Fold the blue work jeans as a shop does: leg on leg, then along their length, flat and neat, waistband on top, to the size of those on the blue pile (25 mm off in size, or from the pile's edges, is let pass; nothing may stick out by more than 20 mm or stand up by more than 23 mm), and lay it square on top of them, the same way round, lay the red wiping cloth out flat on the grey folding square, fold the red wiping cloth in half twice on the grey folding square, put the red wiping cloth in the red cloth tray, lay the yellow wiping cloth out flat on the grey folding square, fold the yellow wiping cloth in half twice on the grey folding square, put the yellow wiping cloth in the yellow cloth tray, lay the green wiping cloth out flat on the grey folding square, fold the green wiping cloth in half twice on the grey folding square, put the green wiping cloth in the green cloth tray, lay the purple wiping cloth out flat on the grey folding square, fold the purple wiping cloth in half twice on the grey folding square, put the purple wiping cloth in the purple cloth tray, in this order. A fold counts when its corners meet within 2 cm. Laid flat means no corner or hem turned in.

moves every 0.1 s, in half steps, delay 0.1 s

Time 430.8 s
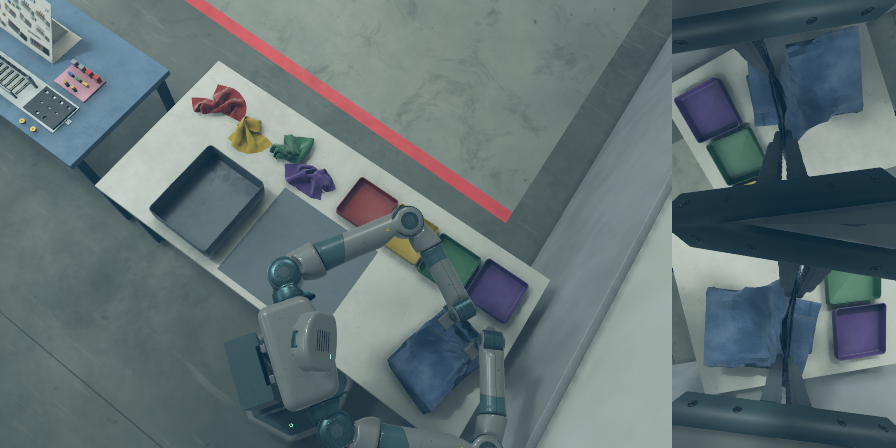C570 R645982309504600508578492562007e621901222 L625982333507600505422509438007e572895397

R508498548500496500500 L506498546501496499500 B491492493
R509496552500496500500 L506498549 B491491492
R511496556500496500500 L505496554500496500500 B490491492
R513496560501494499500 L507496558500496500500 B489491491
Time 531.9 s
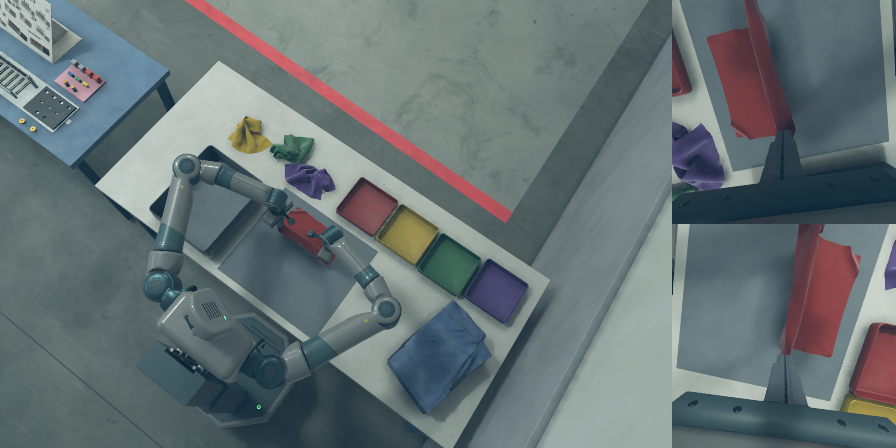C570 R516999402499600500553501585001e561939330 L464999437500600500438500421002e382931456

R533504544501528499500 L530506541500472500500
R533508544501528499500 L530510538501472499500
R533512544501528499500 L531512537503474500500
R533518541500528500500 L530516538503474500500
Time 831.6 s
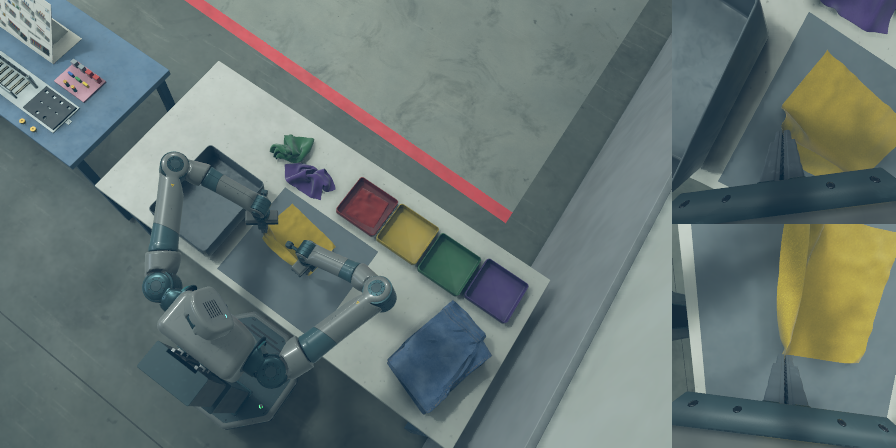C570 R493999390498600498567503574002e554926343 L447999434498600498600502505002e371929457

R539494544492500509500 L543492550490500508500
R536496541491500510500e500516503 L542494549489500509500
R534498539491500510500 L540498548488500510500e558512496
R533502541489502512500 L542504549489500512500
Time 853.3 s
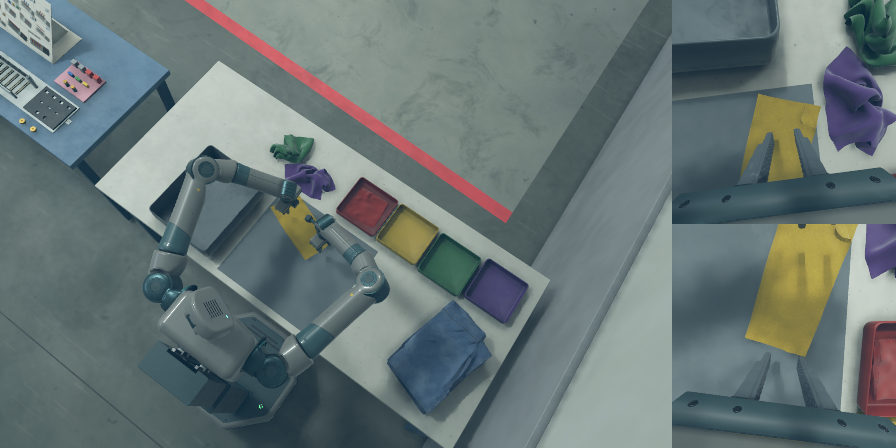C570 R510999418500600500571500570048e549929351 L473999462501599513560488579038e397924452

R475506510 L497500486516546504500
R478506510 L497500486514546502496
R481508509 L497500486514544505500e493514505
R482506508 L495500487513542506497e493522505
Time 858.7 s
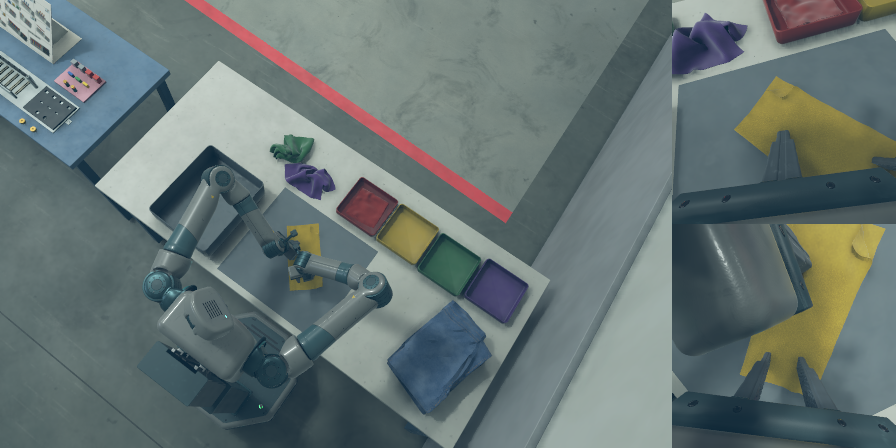C570 R491999385500600501596500527048e552932348 L481999424532588535573501431000e409937450

R525472485500498500500
R539464478500494500500e524466459
R554458476500490500500
R564456480500488500505
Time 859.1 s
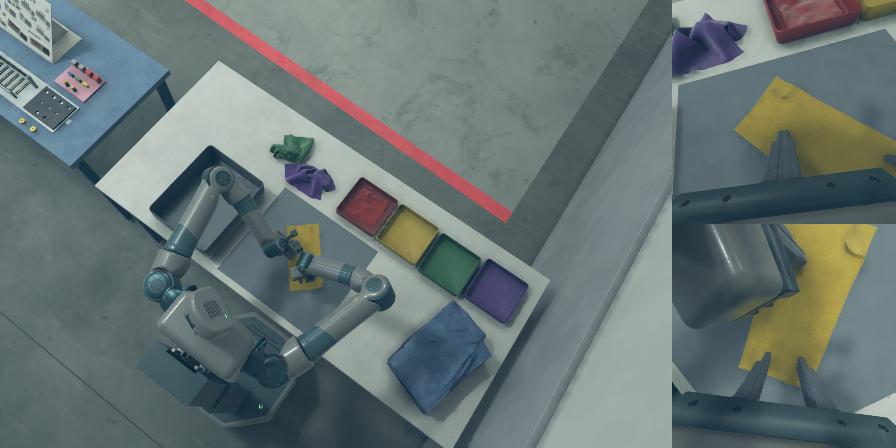C570 R494999383500600501596500528048e554930344 L481999424532588535573501431000e409937450

R558462493500486500500
R550472510499484499500
R541480535499482499500
R537484558499480499503
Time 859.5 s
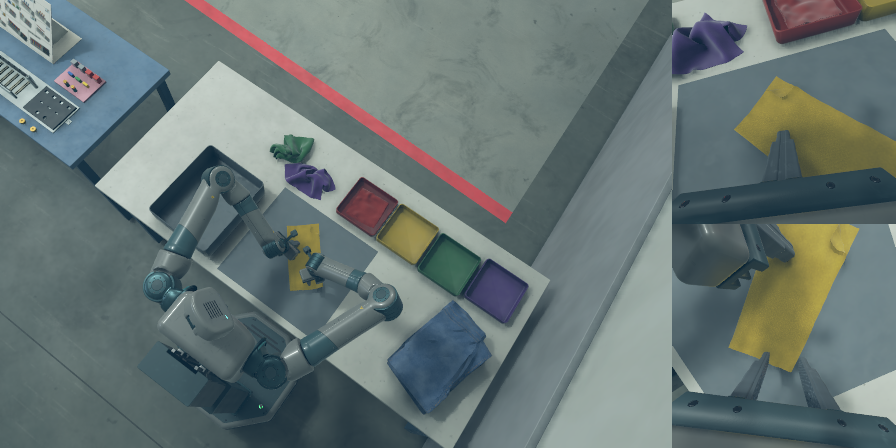C570 R503999382499600501594500534053e559924335 L481999424532588535573501431000e409937450

R536486579500478500500
R535488592500476500503e482504532
R536490597501476499500
R531492599501476499503
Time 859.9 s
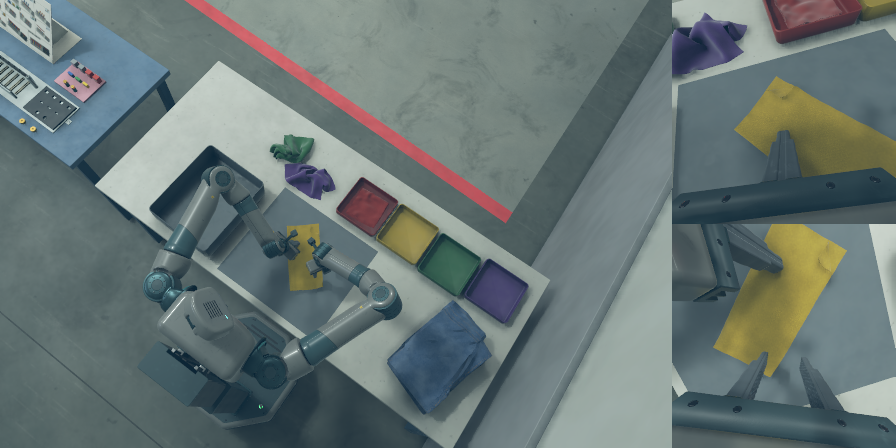C570 R509999392499600500589501545059e558924337 L481999424532588535573501431000e409937450

R521494598501478499500
R510494599501478499503
R491498605501478499500e451524569
R470500616503478500500
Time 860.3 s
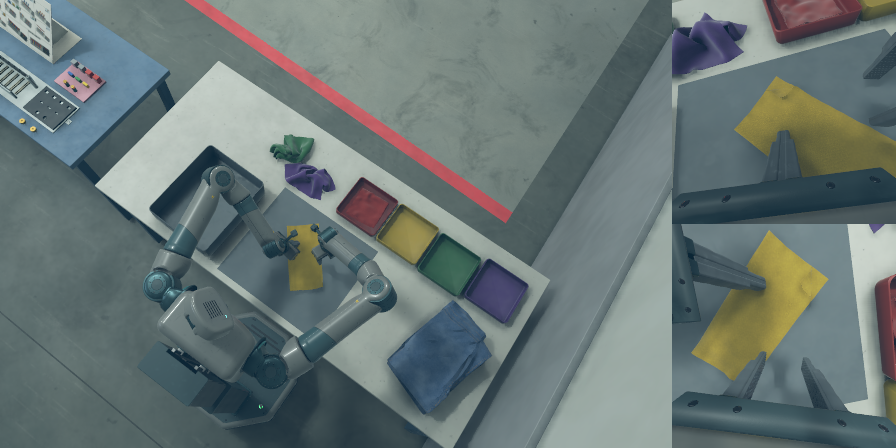C570 R514999407500600500583501556065e553926344 L481999424532588535573501431000e409937450

R449504624501480501500
R438508627500480500506e410542596
R435510619501484499500 Le500500500
R440514605501486499500
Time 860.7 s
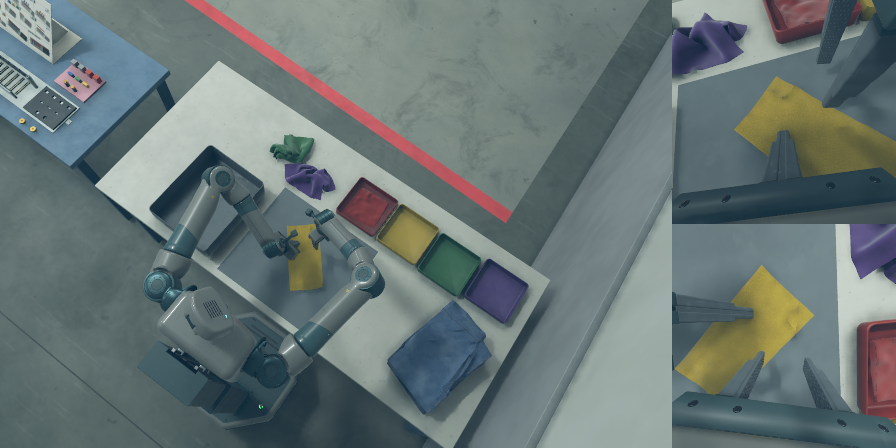C570 R508999426499600500576501565071e543931357 L481999424532588535573501431000e409937450

R454516577503490500500
R472520548
R488528525
R498534511503500500504
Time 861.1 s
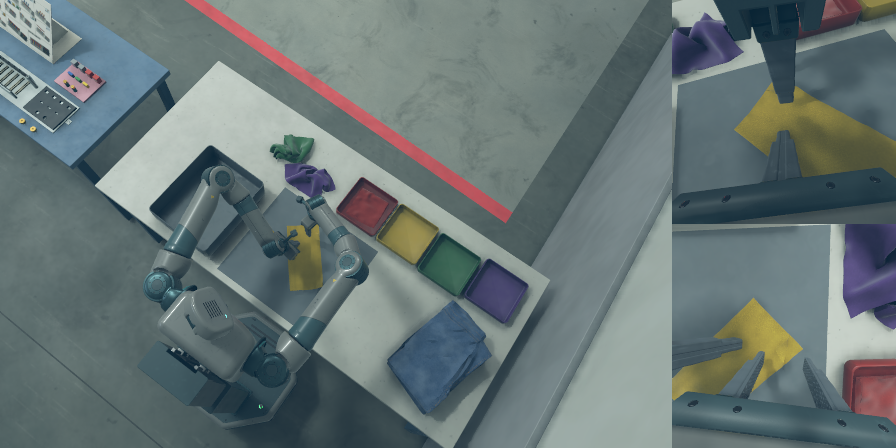C570 R500999440499600499572501570071e531937368 L481999424532588534573500431000e409937450

R500534506
R502530504501500499497
hold
R500510500
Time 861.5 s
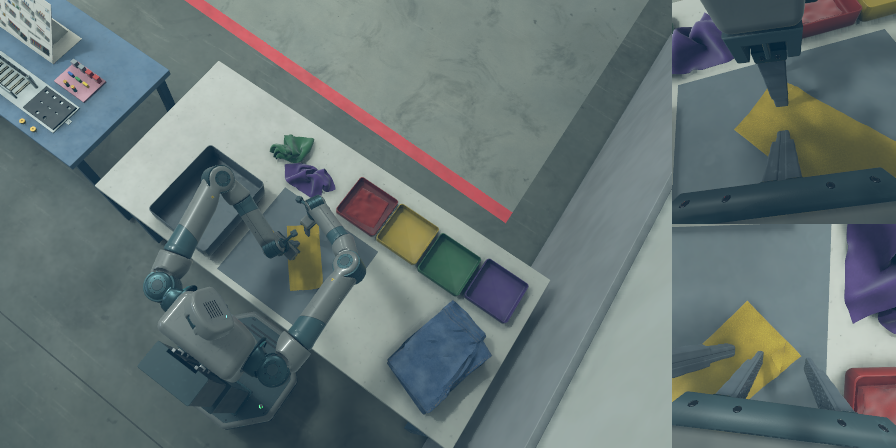C570 R500999442499600500571500570072e530941369 L481999424532588534573500431000e409937450

hold
hold
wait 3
R500502497
R500504497
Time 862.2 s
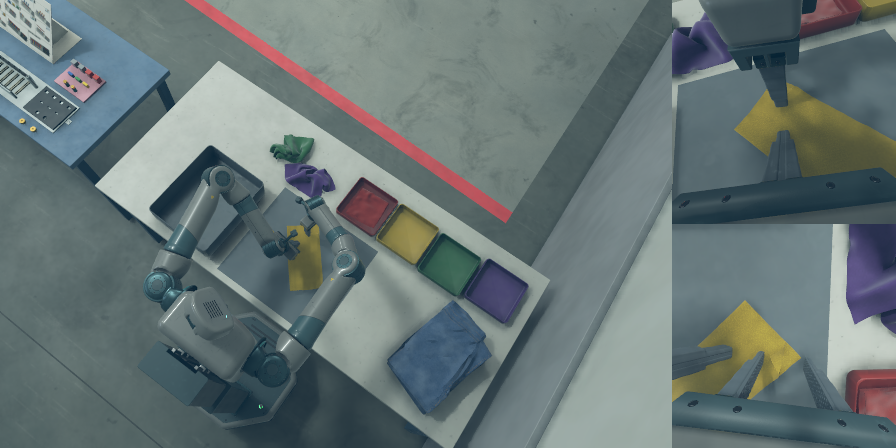C570 R500999442500600500571500570072e529942370 L481999424532588534573500431000e409937450

R501510499
R500512500e493510505
R500512500
R500508500500500500496
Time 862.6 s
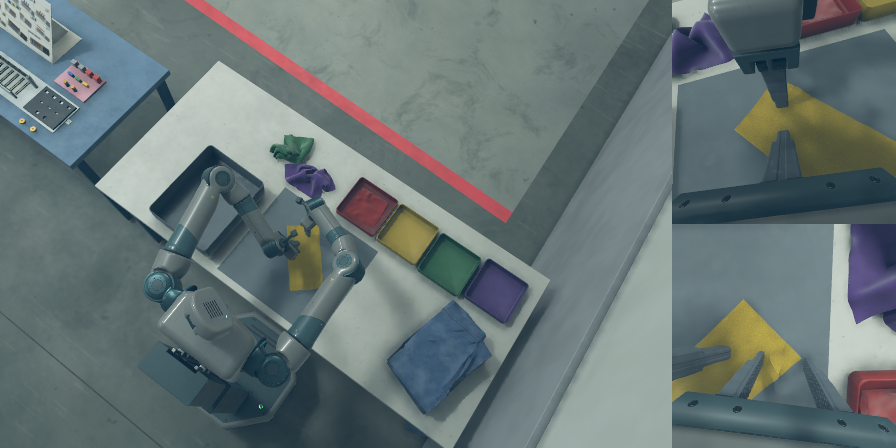C570 R500999442500600500571500570072e529943370 L481999424532588534573500431000e409937450

R501506501
R503502503500500500495
R506502505
R507502507500500500496
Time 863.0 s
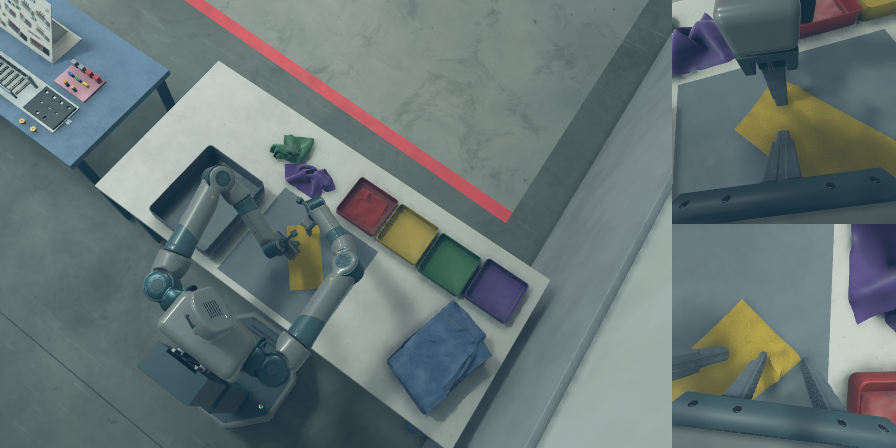C570 R501999443500600500571500570063e529943370 L481999424532588534573500431000e409936450

R509500508
R510500509501500499495
R512500511
R512500511501500499495
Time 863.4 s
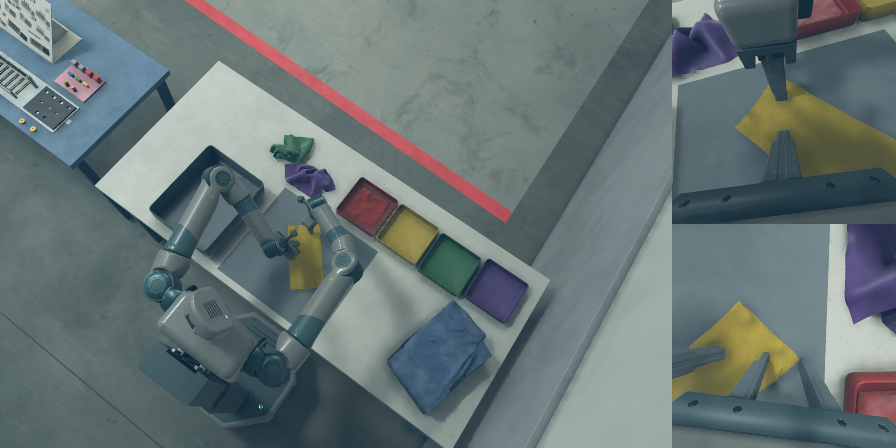C570 R502999444499600500571501570055e528944371 L481999424532588535573500431000e409936450

R513500509
R512500508501500499496
R510500507
hold
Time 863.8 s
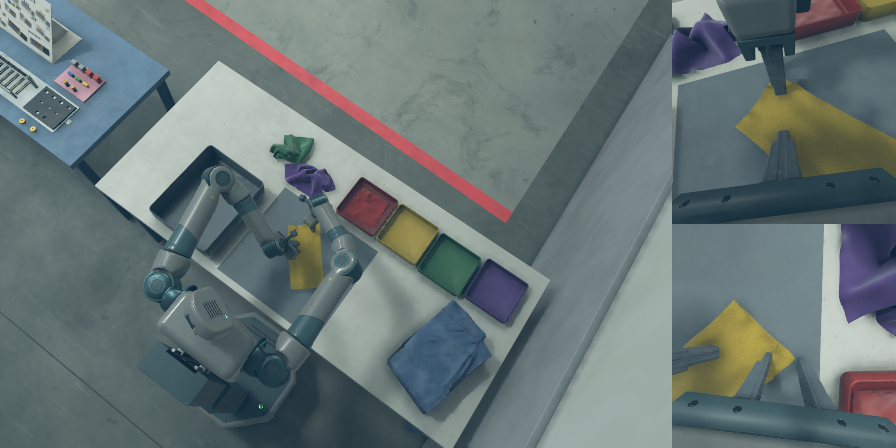C570 R503999446500600500571501570047e528945371 L481999424532588535573500431000e409937450

hold
hold
hold
R503500503500500500503
R504500504500500500496
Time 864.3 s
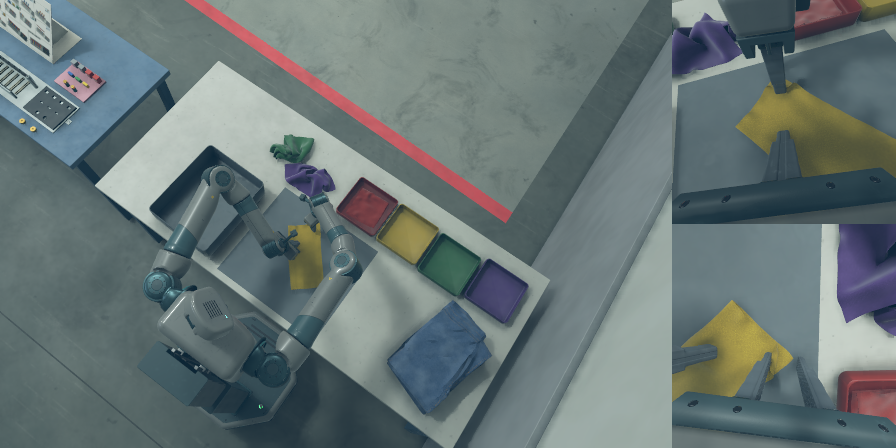C570 R504999446500600500571500570047e527945371 L481999424532588535573500431000e409937450

R507500507
R510500509501500499490
R512502511
R512502511
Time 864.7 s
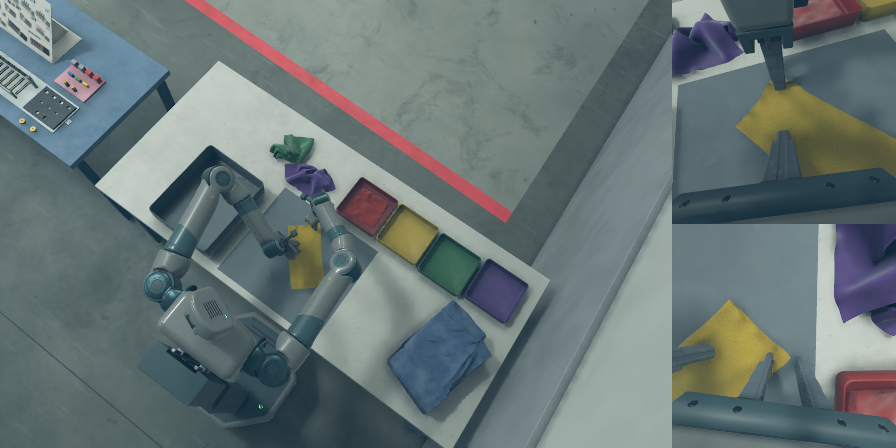C570 R505999447499600500571501570040e527946371 L481999424532588535573500431000e409936450

R515502511
R515502511501500499496
R513502509
R510502507
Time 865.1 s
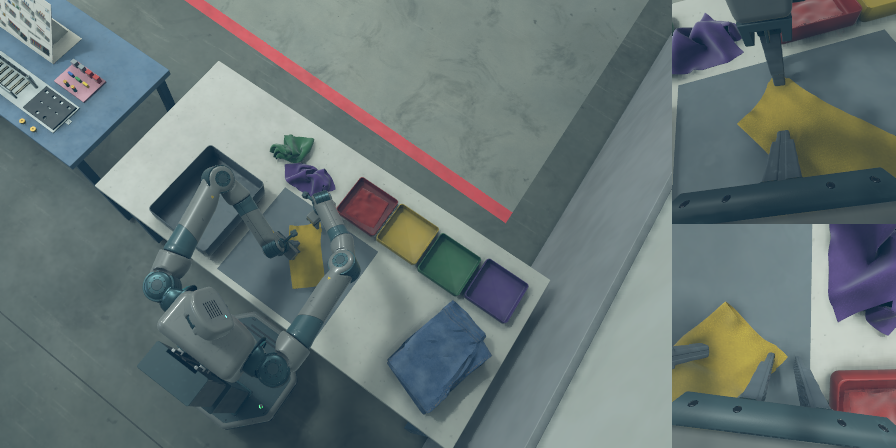C570 R507999449499600500571501570037e526947372 L481999425532588535573500431000e409937450

hold
hold
hold
hold
R504500501501500499497
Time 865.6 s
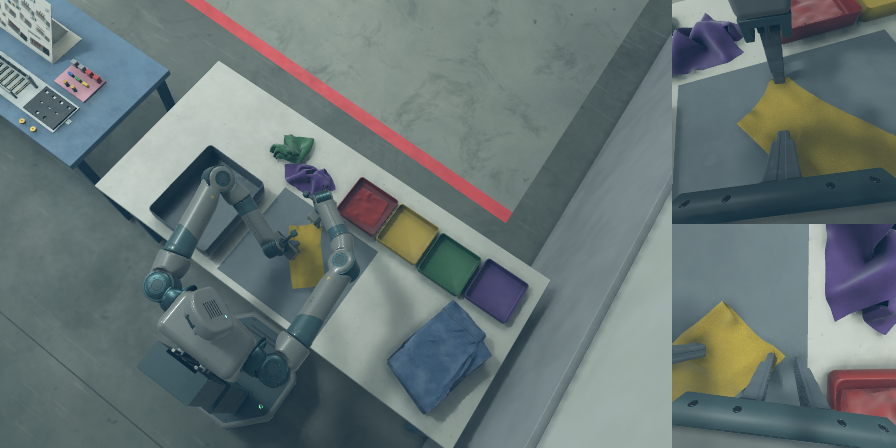C570 R507999450500600500571501570037e525948372 L481999425532588535573500431000e409937450

R507500504501500499504
R509500508
R510500509500500500507
R512500511
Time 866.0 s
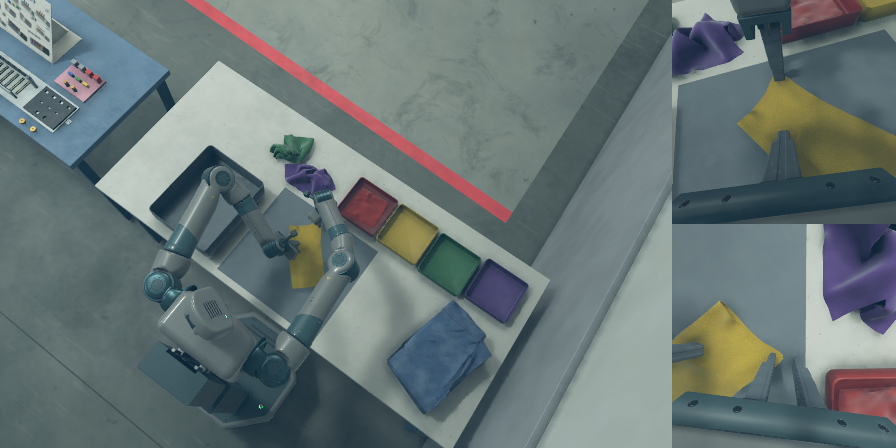C570 R508999450500600500571500570028e525948372 L481999424532588535573500431000e409937450

R515500511501500499497
R515500511
R515500511501500499497
R513500512e482508508
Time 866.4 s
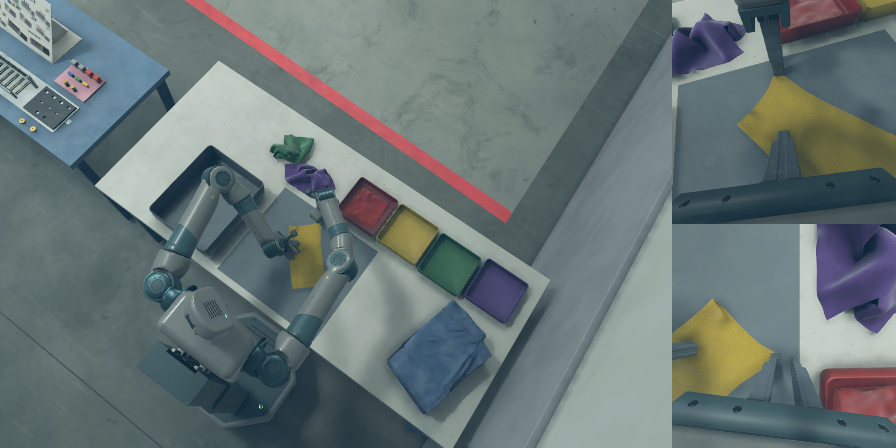C570 R510999452500600500571500570023e524949373 L481999424532588535573500431000e409936450

R513500512
R512500511500500500497
R509498508
R504490504
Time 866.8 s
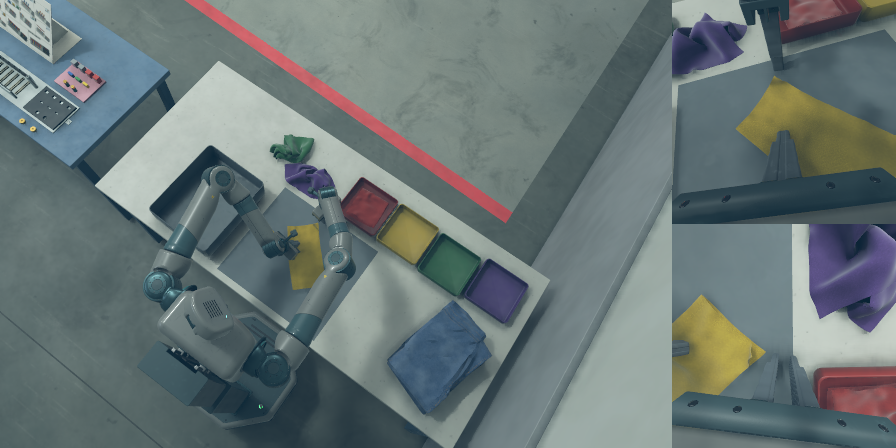C570 R512999454500600500571500570020e522950374 L481999424532588535573500431000e409936450

R503482503503500500504
R500472500
R498466496501498499506
R491456489500494500500
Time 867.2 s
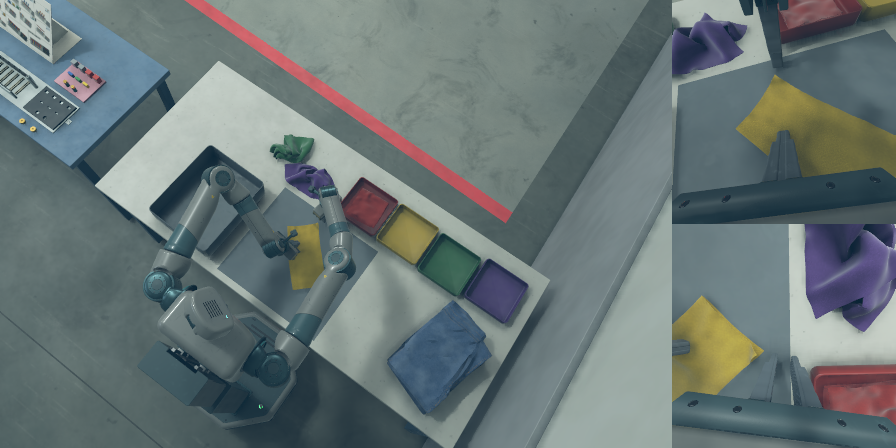C570 R513999455500600500571500570030e522949374 L481999424532588534573500431000e409936450

R485448484500490500505
R479442478500488500500
R475442474500488500506e518456489
R478450477500488500500
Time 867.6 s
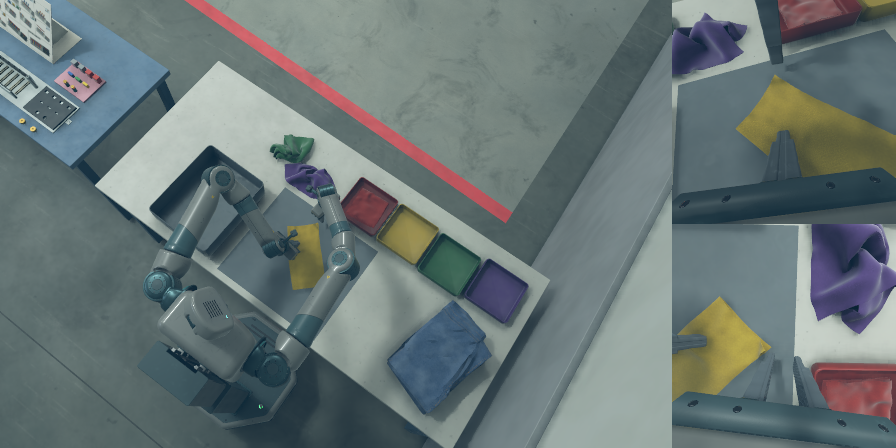C570 R511999453500600501568499574041e525944373 L481999424532588534573500431000e409936450

R482462478499490501500
R489476485
hold
R497494494
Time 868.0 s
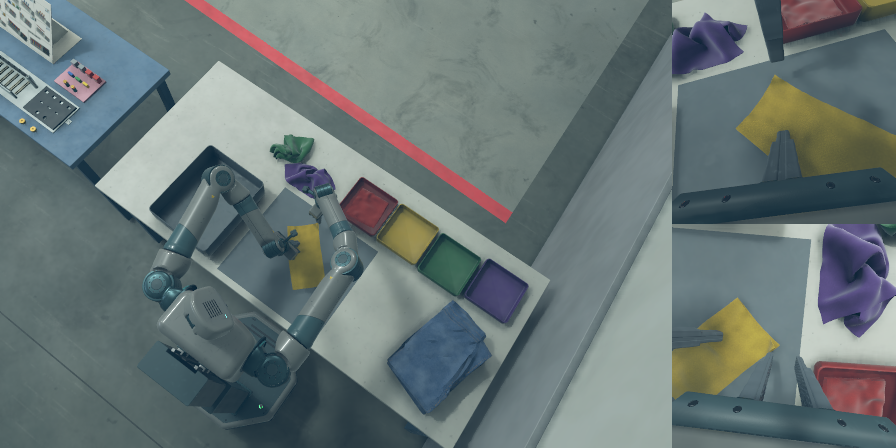C570 R508999450500600500564500577040e528938371 L481999424532588535573500431000e409936450

hold
hold
R491504492500500500497
R479510484500502500493
R465522473
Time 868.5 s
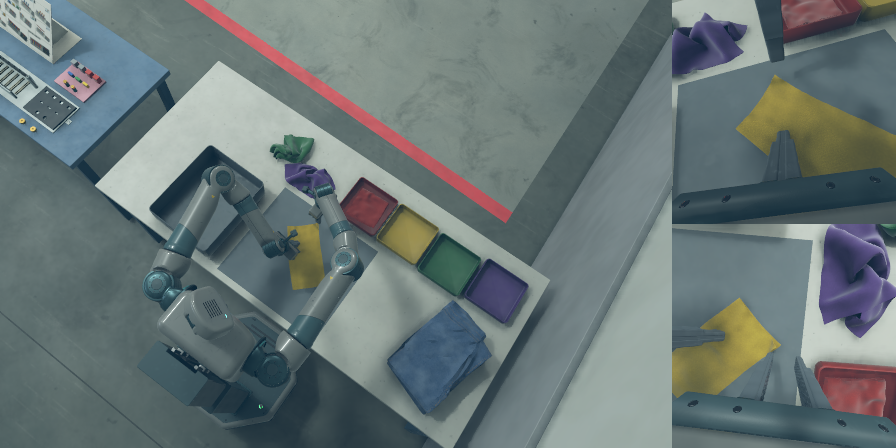C570 R508999450499600500564500577037e528937371 L481999424532588534573500431000e409936450

R453532465500504500497
R450538460500504500500
R452542461500504500500
R463538469500504500500e499516501
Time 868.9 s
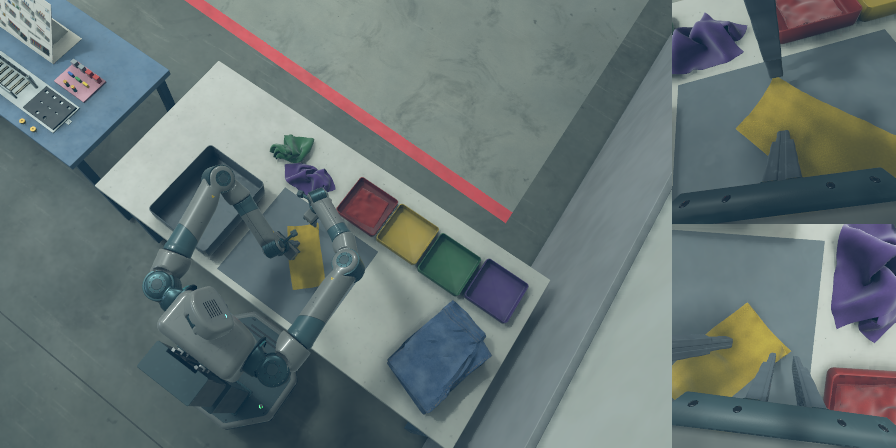C570 R501999446500600500565500576030e529938370 L481999424532588534573500431000e409936450

R478536483
R494530495
R503528503500500500503
R507524507
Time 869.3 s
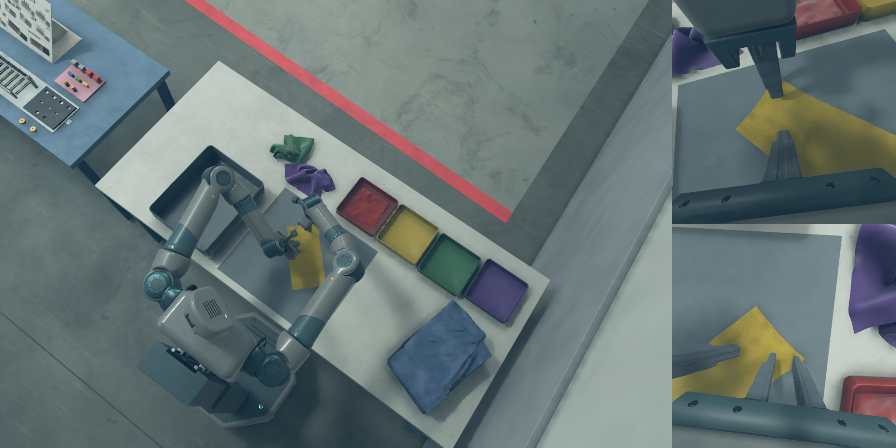C570 R497999442500600500566500575030e529940370 L481999424532588534573500431000e409936450

R506522508500500500497
R506518508
R506516508
R507512507
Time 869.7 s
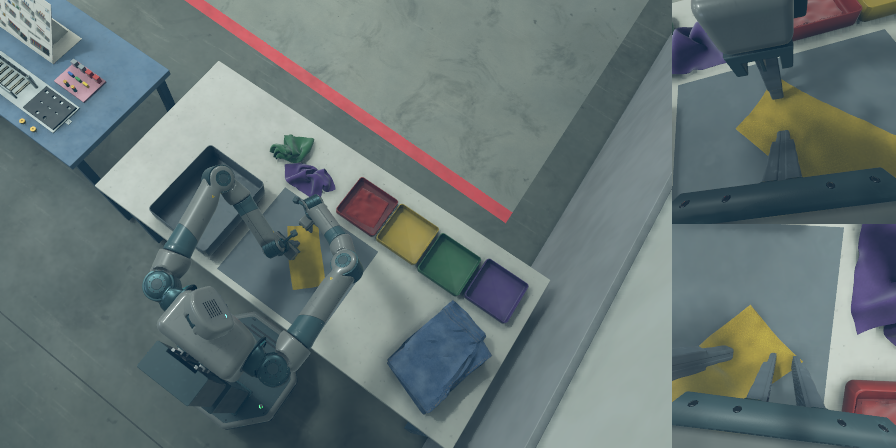C570 R498999444500600500566500575029e528944371 L481999424532588535573500431000e409936450

R504510504
R504506501
hold
hold
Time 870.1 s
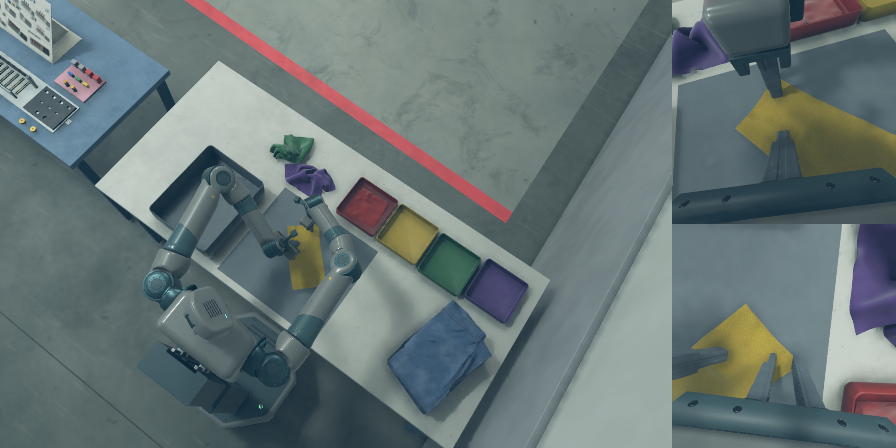C570 R499999445500600500566500575029e527945371 L481999424532588535573500431000e409936450

R501504499500500500497
hold
R500504497
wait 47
R501504496500500500496
R498504496
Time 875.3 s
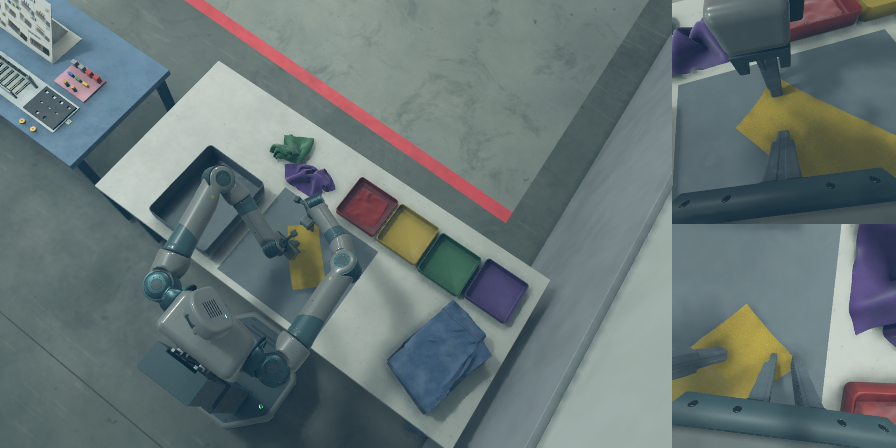C570 R499999445500600500566500575026e527945371 L481999424532588535573500431000e409936450

R497504494500500500492
hold
R497504494
hold
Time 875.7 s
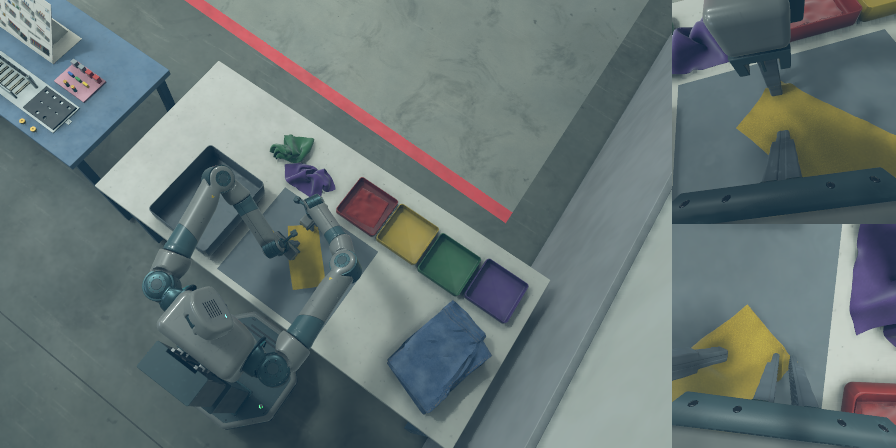C570 R499999445500600500566500575018e527945371 L481999424532588535573500431000e409936450

hold
hold
R500504494500500500497
hold
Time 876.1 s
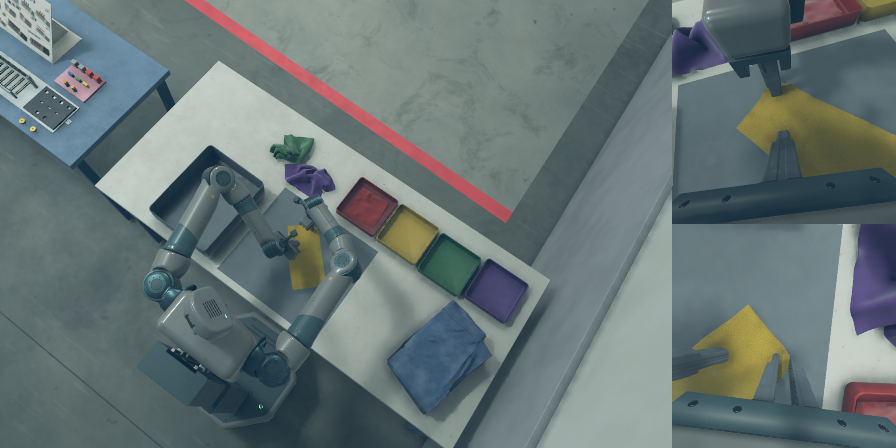C570 R499999445500600500566500575018e527945371 L481999424532588535573500431000e409936450

R498504496
R498504496
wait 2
R500500497500500500504
R500494497500500500509e496496504
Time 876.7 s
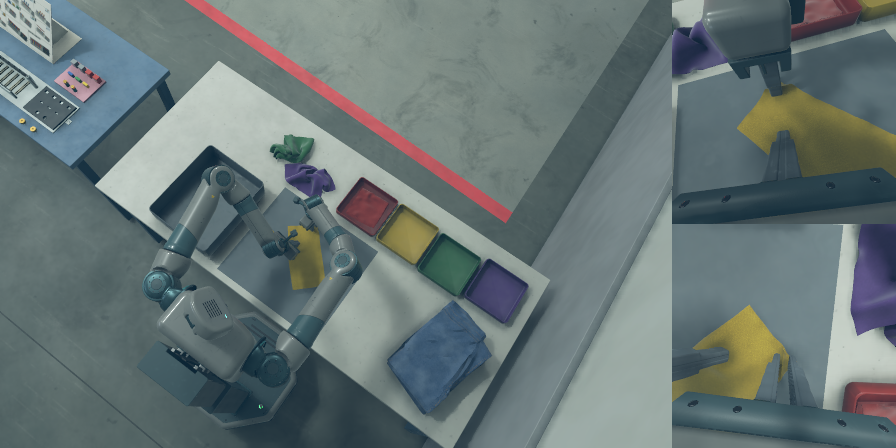C570 R498999444500600501566500575015e527945371 L481999424532588535573500431000e409936450

R503484500
R504474501500500500506
R507458504
R510452507500498500507
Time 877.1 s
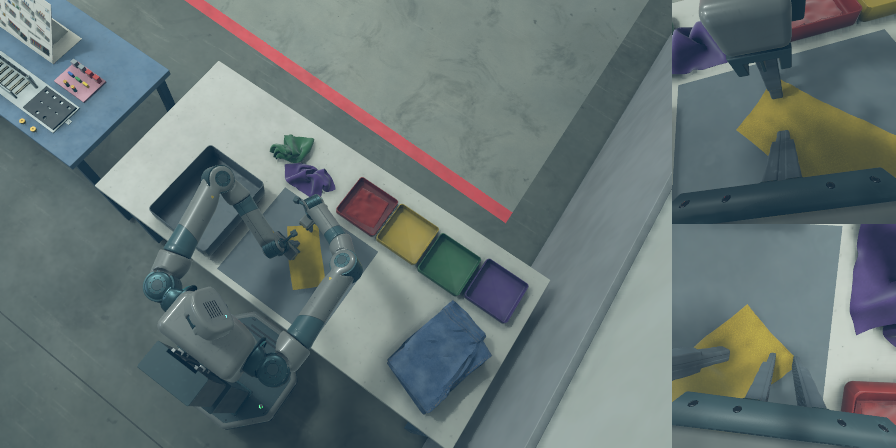C570 R499999445500600501566500575030e528943371 L481999424532588535573500431000e409937450

R510444509500496500500
R513442512500494500507
R512448511e494476503
R510456509500496500500
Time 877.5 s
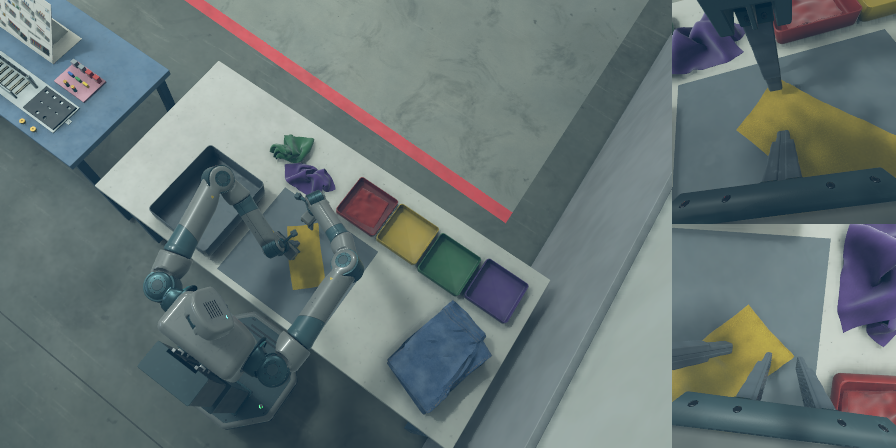C570 R500999446500600500565500576044e528940370 L481999424532588534573500431000e409937450

R506470505
hold
hold
hold
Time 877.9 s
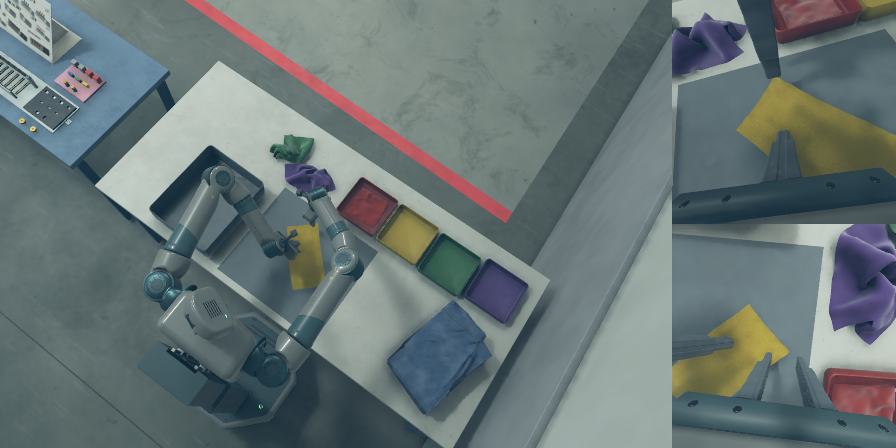C570 R502999447500600500564500577044e528936371 L481999424532588534573500431000e409936450

hold
R507496490500496500500 L496496496
R516494479500492500500 L491486495497500503500
R530490468500486500500 L486470495494500503500
R540490456500482500500 L484458491494500503514
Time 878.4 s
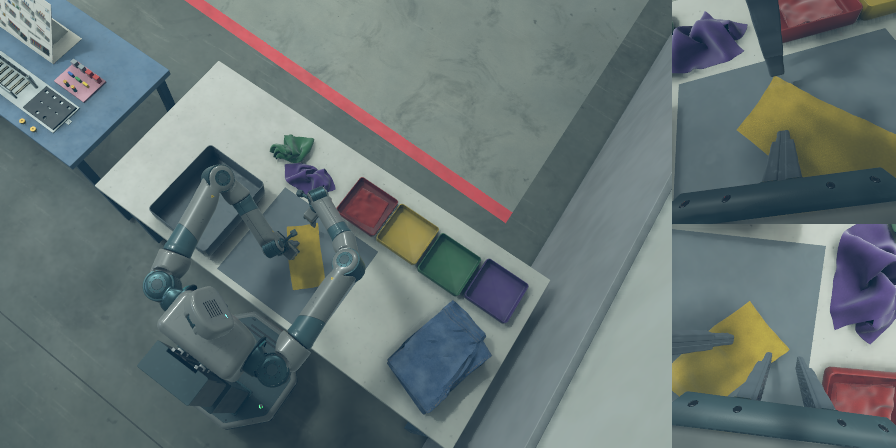C570 R503999446500600500562500579044e529936370 L480999424531589534573501431000e409936450

R543490444500478500500 L484454485495506506508e486450501
R544494434500474500500 L486458477493512510500
R542494424500472500500e560486446 L489460465489522515507
R543496415500470500500 L489464452485530519513
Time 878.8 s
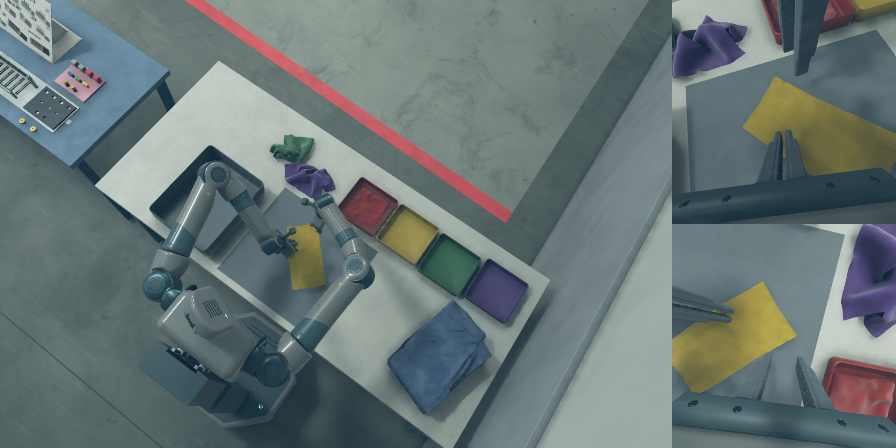C570 R509999438500600501552500585044e537934363 L478999422529591530570501429009e407929450

R541498405500468500500 L487466443484536521500
R535500399499466501500e565486429 L489470435483540522506
R528498398499466501500 L488478433483540522500
R520498401499466501497 L490484431485538522503
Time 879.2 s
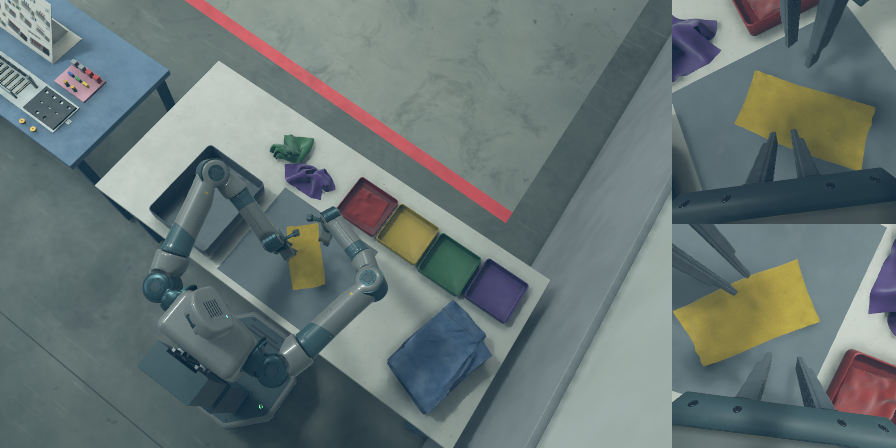C570 R516999424500600501536499593044e548931352 L476999414524596517555501417025e407920448

R510500403499466499500 L491492432487534520500
R504504404499466499497 L493496431491530519503
R497506405499466499500 L494498432492528517500e547488475
R493508410499466501500 L496500434494526516503
